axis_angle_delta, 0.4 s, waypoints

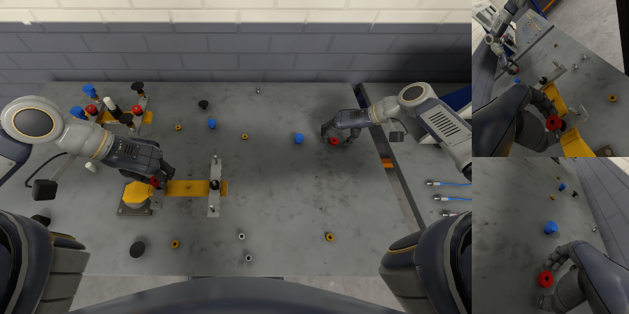R 498 -341 20, 0 1 -100, 34 94 0, 49, tips 15 12 125, 23 76 125, 6 76 126, -10 41 66, -22 39 60. L 291 192 147, 1 0 -100, 1 100 0, 22, tips 15 -27 124, 24 -63 125, 6 -65 125, -10 -43 56, -22 -42 51. Base. Head 0 60. Camera 99 0 594, 50 0 -87, 0 -100 0

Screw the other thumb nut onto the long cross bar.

right position: 0.0 0.0 -0.4; rotation: -0.75 -0.66 0.07 0.1; gripper: 1.9; thumb: 0.0 1.7 0.0; index: 0.0 -1.4 0.0; middle: 0.0 -1.5 0.0; ring: 0.0 0.0 0.0; little: 0.1 0.0 0.0
left position: 0.0 0.0 0.0; gripper: 0.8; thumb: 0.1 -0.9 -0.2; index: -0.1 0.5 -0.2; middle: 0.0 0.3 -0.1; ring: 0.0 0.0 0.0; little: 0.0 0.0 0.0
base: 0.0 0.0 0.0
